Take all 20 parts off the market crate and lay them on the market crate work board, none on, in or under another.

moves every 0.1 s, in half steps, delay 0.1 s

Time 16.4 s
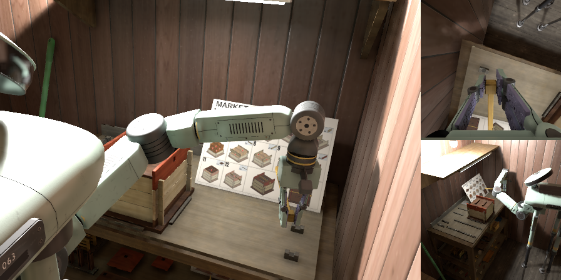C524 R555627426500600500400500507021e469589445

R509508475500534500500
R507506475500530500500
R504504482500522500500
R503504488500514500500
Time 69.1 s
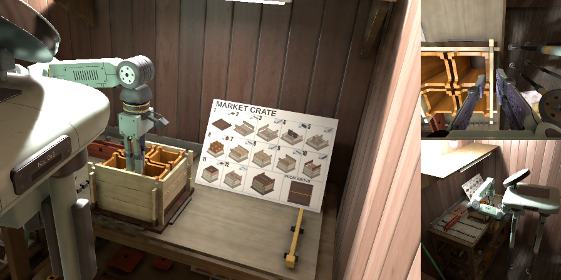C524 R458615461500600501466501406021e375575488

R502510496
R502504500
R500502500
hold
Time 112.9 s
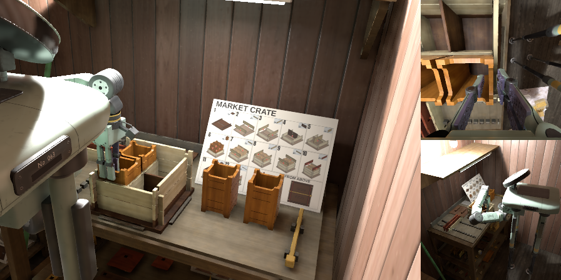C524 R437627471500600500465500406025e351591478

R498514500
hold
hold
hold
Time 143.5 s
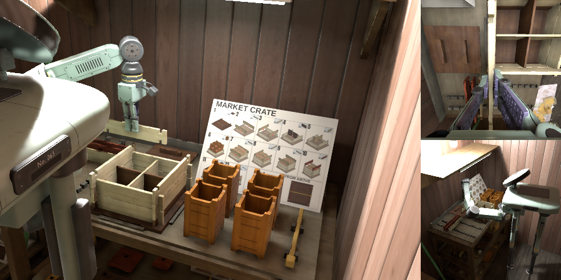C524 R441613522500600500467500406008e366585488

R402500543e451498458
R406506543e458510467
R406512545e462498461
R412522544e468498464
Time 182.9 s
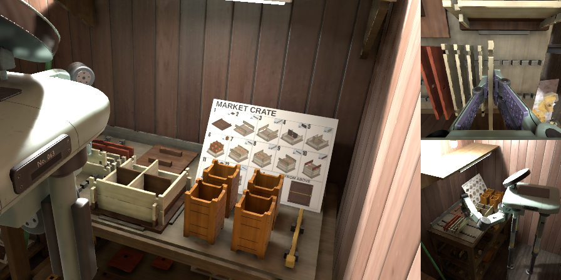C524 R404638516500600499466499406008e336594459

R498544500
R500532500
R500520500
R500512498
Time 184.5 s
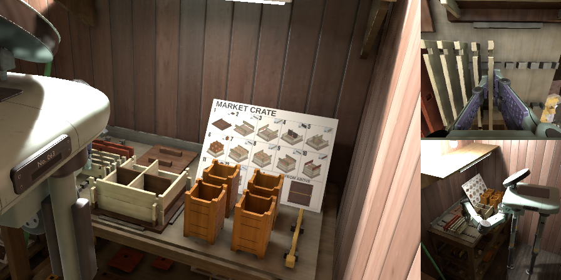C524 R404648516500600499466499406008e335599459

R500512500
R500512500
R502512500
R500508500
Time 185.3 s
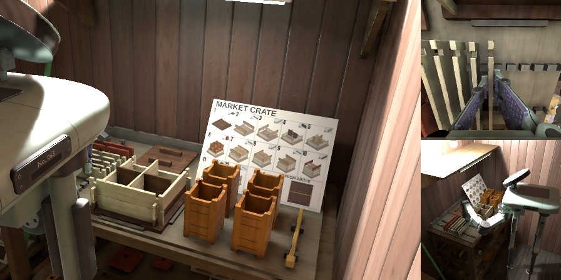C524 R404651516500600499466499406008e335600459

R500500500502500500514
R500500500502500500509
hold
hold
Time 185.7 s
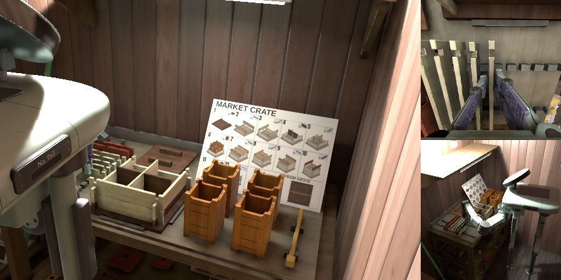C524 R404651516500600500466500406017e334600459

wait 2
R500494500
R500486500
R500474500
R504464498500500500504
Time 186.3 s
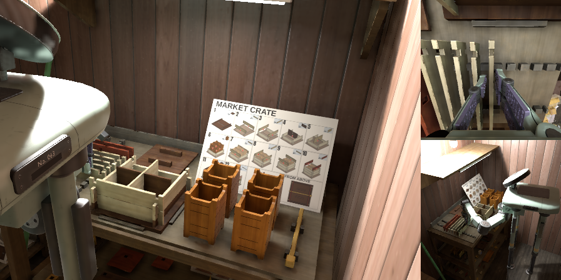C524 R404650516499600500466500406017e335599459

R511454489
R520448480
R534446470
R545446461
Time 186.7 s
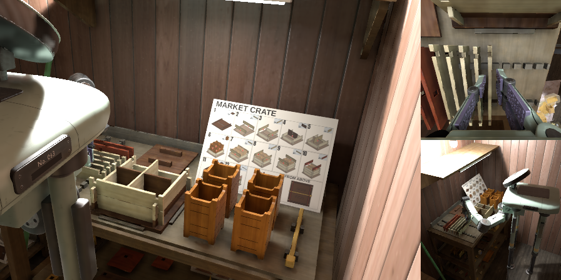C524 R406640514499600500467500406021e336595459

R554446452
R561450445
R563460441
R564472437
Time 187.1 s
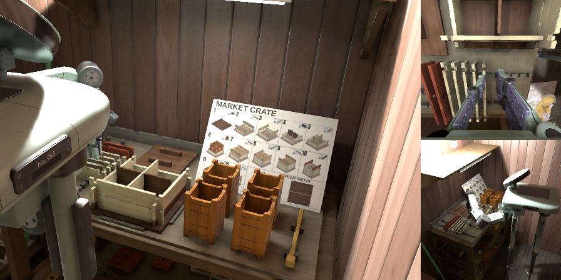C524 R419628503499600501466500406021e342584461

R564482435
R567490431498500498500e530488534
R567494429e533498544
R567496425e542506557
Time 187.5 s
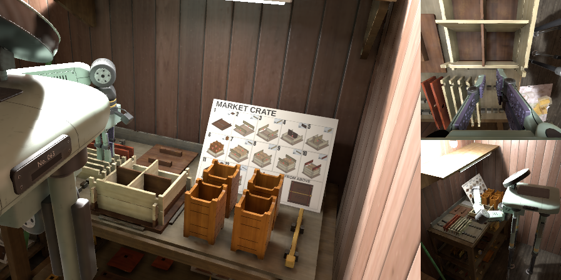C524 R431625491499600501467500406021e346580465

R565496427e548494554
R567498427e559496561
R565498429e569498567
R562500433e575498563
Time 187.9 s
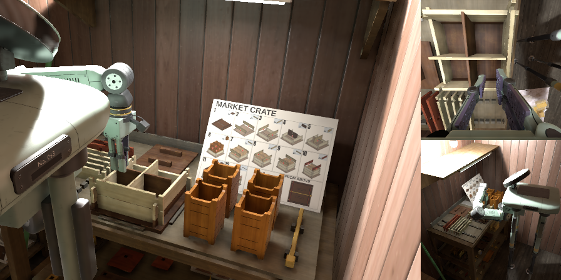C524 R445624475499600501466500406021e356579476

R555506440e574498555
R544512455e563506546
R528518471e544514535
R516520484e529518528
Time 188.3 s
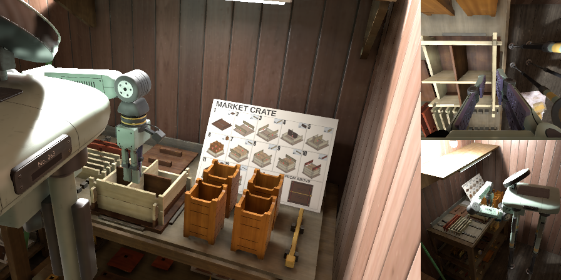C524 R456625463499600501466500406021e371578488

R507516493e516522520
R502510498e510524517
R500506500e505516511
hold
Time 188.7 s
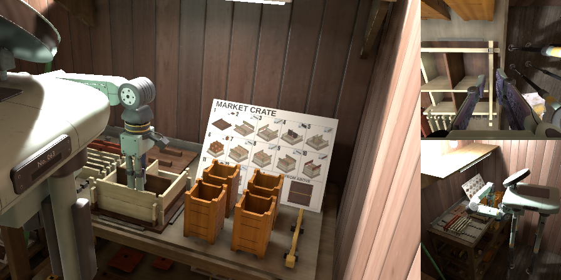C524 R458628461500600500467500406021e376582493

hold
hold
R500506500
R500512500
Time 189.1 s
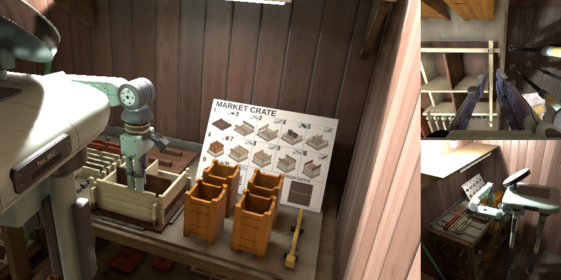C524 R458629461500600500466500406021e376583493

R500518500
R500524500
R500526500
R500524500
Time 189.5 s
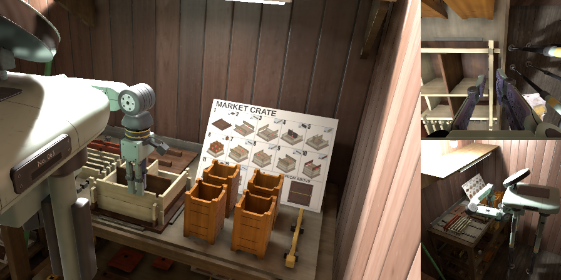C524 R458633461500600500466500406021e375584494

R500520500
R500516498
hold
R500502500
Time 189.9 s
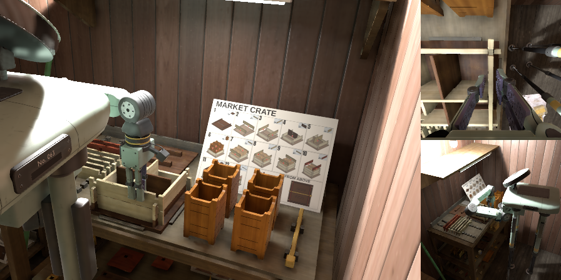C524 R458637461500600500466500406021e375586494

hold
hold
R500500500500500500478
hold
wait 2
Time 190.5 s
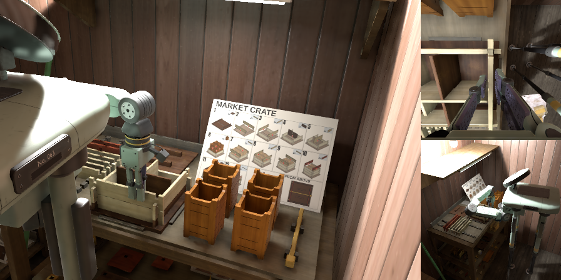C524 R458637461500600500466500406013e375586494

hold
hold
hold
hold
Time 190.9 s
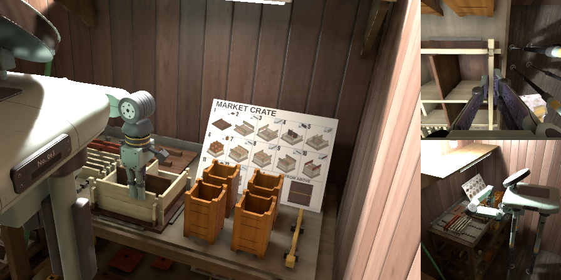C524 R458637461500600500466500406008e375586494

hold
hold
R500496500
R500492500
R500488500
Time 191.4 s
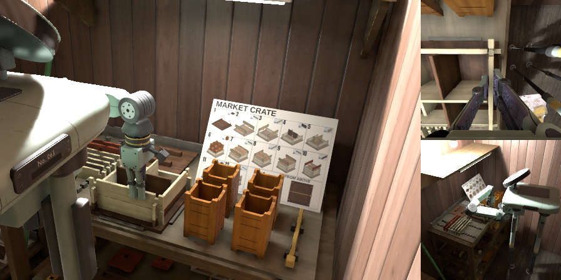C524 R458637461500600500466500406008e375586494

R500484500
R500482502
R500482502
R500484500
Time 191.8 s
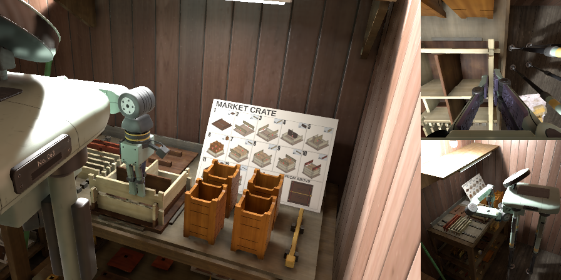C524 R458633461500600500466500406008e375585494

R500486500
R500488500
R500490500
hold
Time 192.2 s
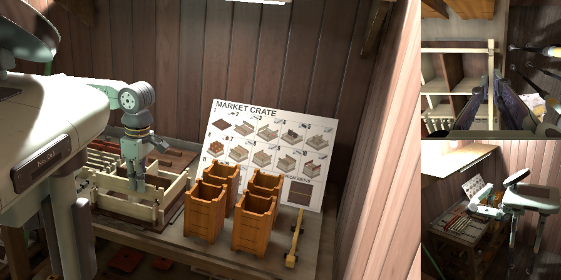C524 R458631461500600500466500406008e375584494

hold
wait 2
R500496500
R498490498
R496482498
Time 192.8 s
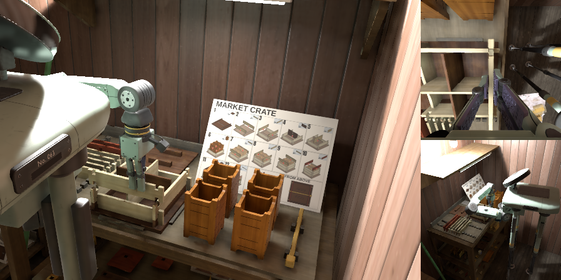C524 R458630461500600500466500406008e376584493

R492476499
R481474506
R468476516
R450484528
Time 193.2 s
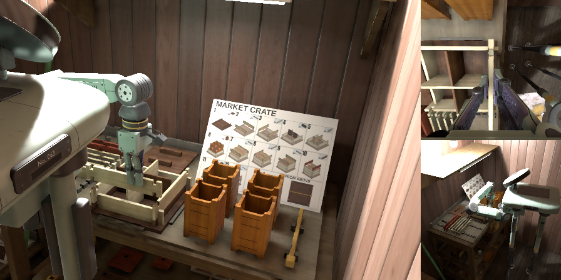C524 R456625461500600500466500406008e374583492

R433490538
R422496547e410528445
R417496551e398500411
R415496554e400486392
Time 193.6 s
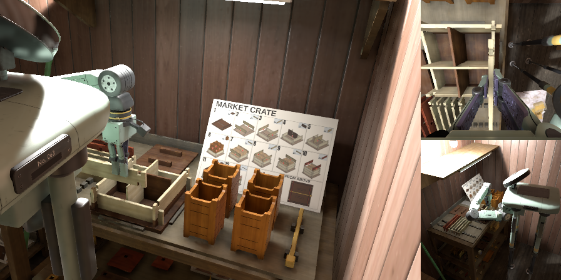C524 R444623468501600500466500406008e360591486

R417498555502500502500e416488393
R419502557e433492403
R424502562e449496419
R430504568e464492429
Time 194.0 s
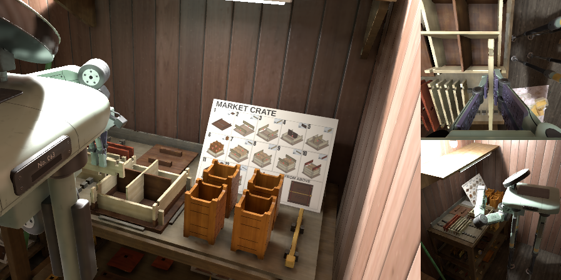C524 R426622480500600500466500406008e341589465

R435508575e477502453
R438510577e486498466
R442516578e491494475
R450526569e491504487
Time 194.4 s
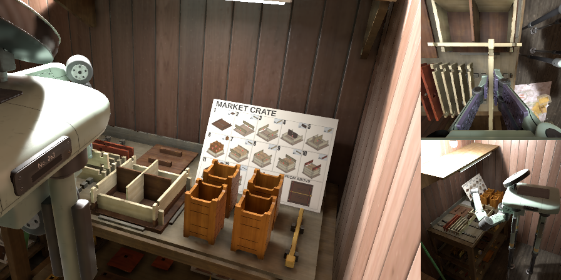C524 R412624494500600499466499406008e336590454

R459540560
R471554545
R481562528
R490562515
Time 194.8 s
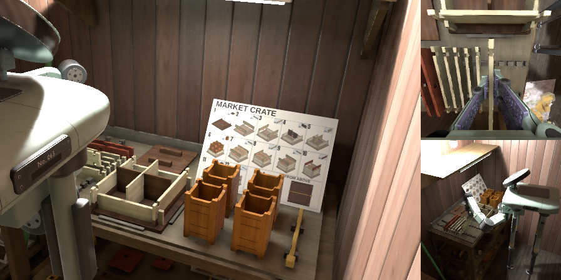C524 R402633507500600499466500406008e333595453

R497554508
R500540502
R500528500
R500518498
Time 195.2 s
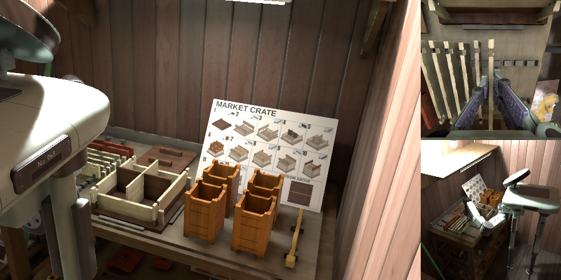C524 R401643509500600500466500406008e332599453

R500510500
R500504500
hold
hold
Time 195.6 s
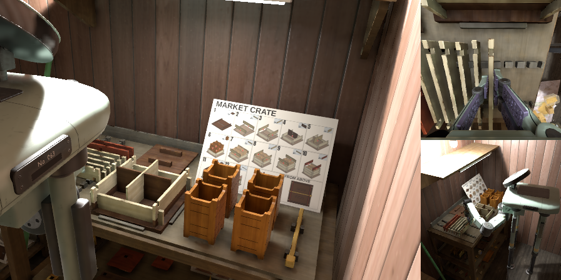C524 R401646508500600500466500406008e332601453

R500502500
hold
R500504500
R500508500
R500510500
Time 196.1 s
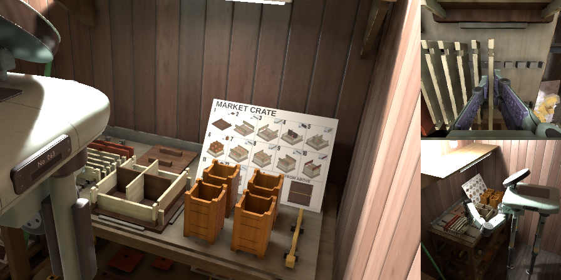C524 R401646508500600500466500406008e332601453

R500510500
R502510500
R502510500
R500510500
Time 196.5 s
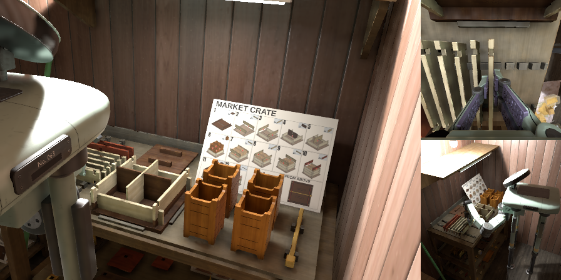C524 R402649508500600500466500406008e331602453

R500512500
R500510500
R500506500
hold
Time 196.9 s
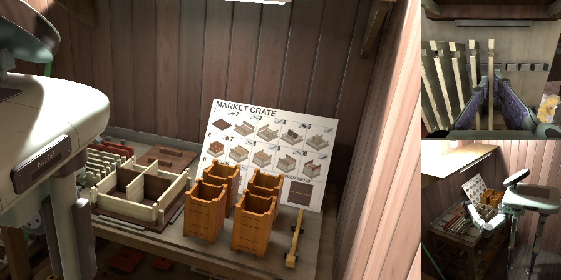C524 R402651508500600500466500406008e331603453

hold
hold
R500500500500500500515
R500500500500500500509
hold
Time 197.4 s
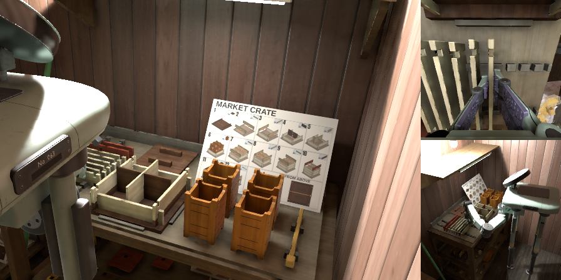C524 R402651508500600500466500406011e331603453

hold
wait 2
R500494500
R500486500
R500472500
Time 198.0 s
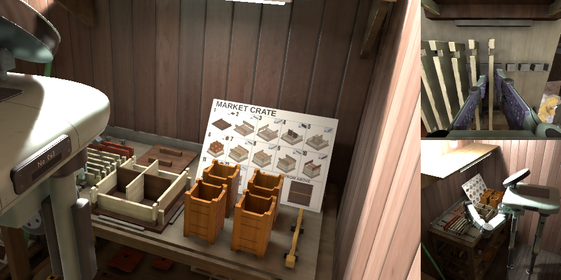C524 R402650508500600500466500406017e331603453

R500462500500502500504
R504456496500508500500
R509454493500514500500e509462495
R514458488500522500500e510464497
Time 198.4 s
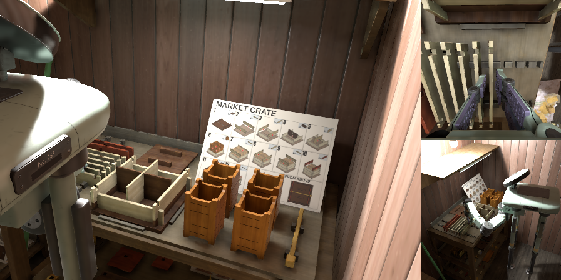C524 R402644508500600500464500407021e332600453

R518462484500528500500e507478505
R522466481498534500500e507494513
R522470481498536500500e509492513
R523472479500536500500e510480503
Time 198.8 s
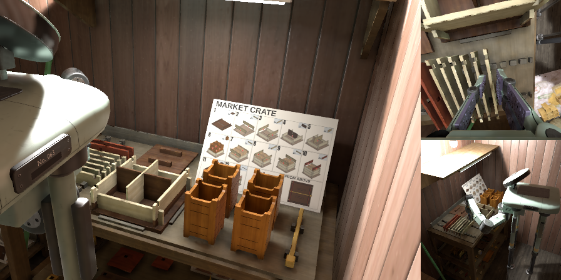C524 R405635505500600500447500415021e334595454

R522476481500536500500e509468495
R522482481500536500500e508478501
R522490482498536500500
R522494482498536500500
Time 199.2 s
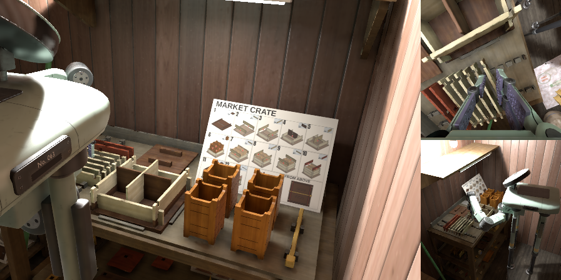C524 R410630501500600501427500432021e335590454

R522496482500536500500
R522498482500536500500
R522498482500536500500e507494507
R522498482500536500500e508478497
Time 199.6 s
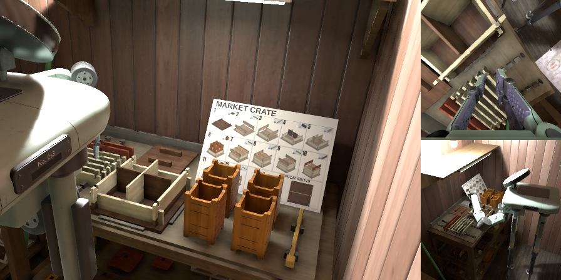C524 R415629497500600500412500453021e337592459

R522498482500536500500e508484503
R522498482498536500500e508500517
R522500482498536498500e507510523
R522498482500536498500
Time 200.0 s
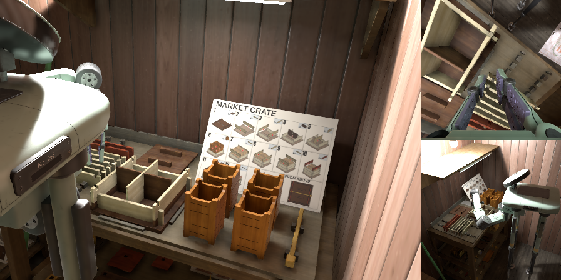C524 R420629493499600500402499478021e339590460

R522498482500538500500
R522500482500536500500
R522498482500534500500
R520498482500534500500e513490512
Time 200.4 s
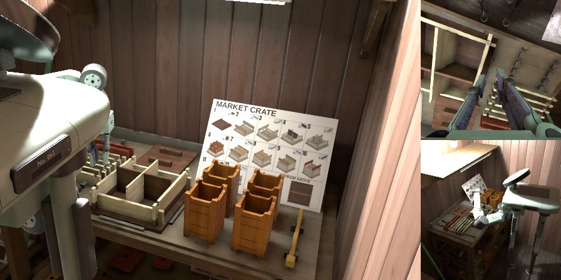C524 R425629490500600500400500504021e341592466

R520502482498534500500e510476499
R516508486498528500500e508486501
R513516489500522500500e505504511
R509522495500514500500
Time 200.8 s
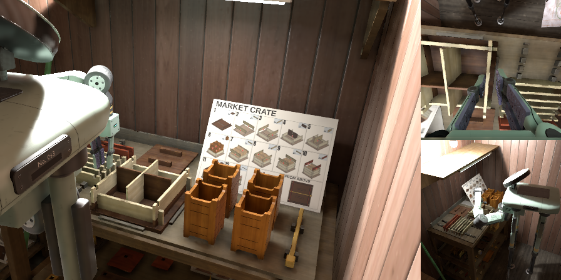C524 R429629486500600500404500527021e343590467

R504524496
R500520498
R500514500
R500508500
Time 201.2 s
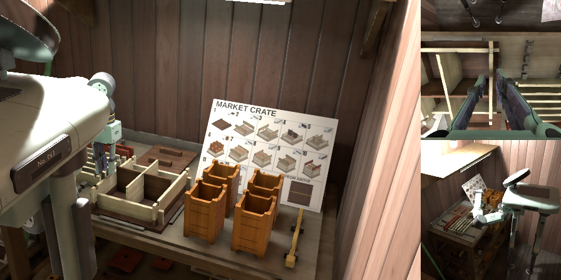C524 R430633485500600500406500533021e343592469

hold
hold
hold
R500504500
R500512500
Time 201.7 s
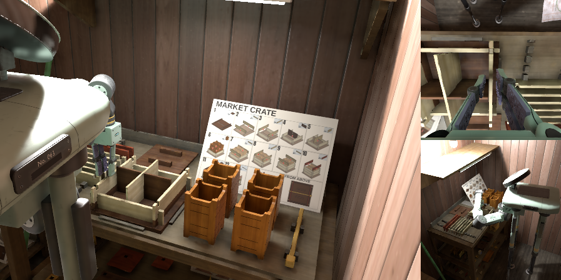C524 R430635485500600500406500533021e343592469

R500520500
R500524500
R500524500
R502526500
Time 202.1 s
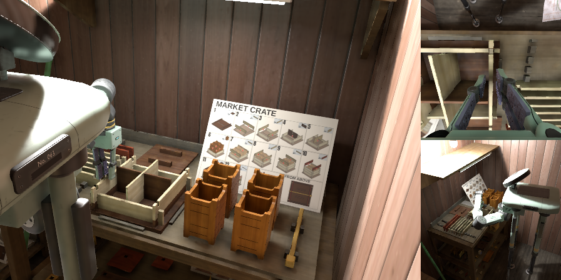C524 R430638485500600500406500533021e342594469

R500522500
R500514498
R500506500
R500502500
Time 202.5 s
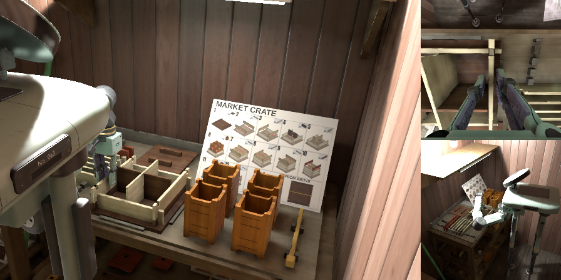C524 R430642485500600500406500533021e342596470

hold
hold
R500500500500500500478
hold
hold
